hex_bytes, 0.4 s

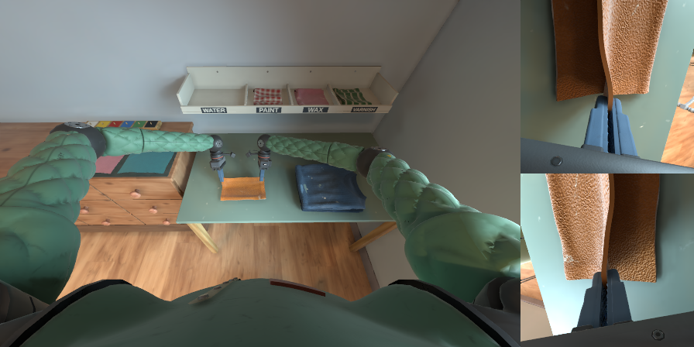R 7 804 580, -10 86 -50, -10 49 87, 3. L -217 804 576, 11 86 -50, -9 -49 -87, 3. Base. Head 0 52. Camera 1620, 0 79 61, 100 0 0

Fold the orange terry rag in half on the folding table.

7F38AD839898810811FFF7DC75A83475F8187F3FFF800800800800800
